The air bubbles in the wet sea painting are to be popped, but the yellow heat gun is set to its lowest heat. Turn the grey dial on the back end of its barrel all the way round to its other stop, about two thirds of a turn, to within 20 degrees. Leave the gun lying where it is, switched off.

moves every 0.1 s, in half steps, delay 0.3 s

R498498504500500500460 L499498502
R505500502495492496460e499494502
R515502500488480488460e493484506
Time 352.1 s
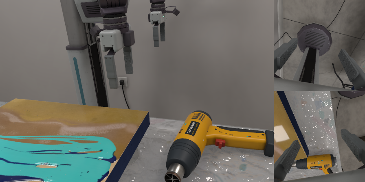C524 R484560410499600500534500594104e427471415 L520563528500600499465499406104e560462563

R525504498481472483460e490476507 L498500504
R528504497480468482460
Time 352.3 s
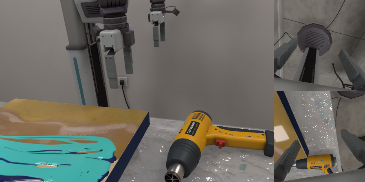C524 R484560411500600500534500594100e427471415 L520563528500600499465499406104e560462563

R531506499480468482464
R535506500480468482500
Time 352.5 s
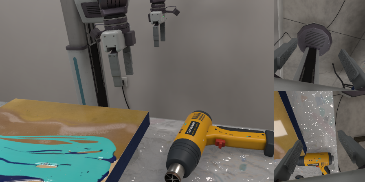C524 R486561410504600495526504596083e426470415 L521563528500600499465499406104e559462563

R539508502478470481500
R539510502477470483500
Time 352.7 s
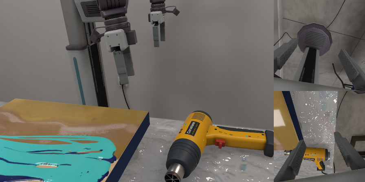C524 R489562410511599489515510598065e425468416 L520563528500600499465499406104e560462562

R541512501476470485500
R543514502474470484500
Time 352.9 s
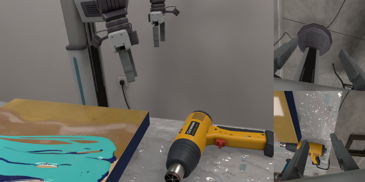C524 R494563409521596482503518598043e423471416 L520563528500600499465499406104e560462562

R547516503474470484500
R549516502473472486500
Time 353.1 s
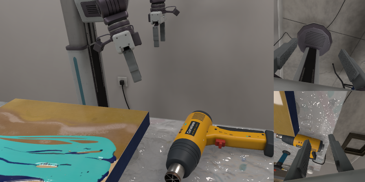C524 R498564409528593477494526596042e422473415 L520563528500600499465499406104e560462562

R551518503473472488500
R554520502471472487500
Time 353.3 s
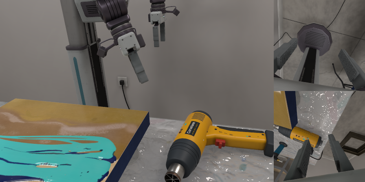C524 R502566409535589472486535593042e422477415 L521563528500600499465499406104e560462562

R560524503470474489500
R565526503468476492500
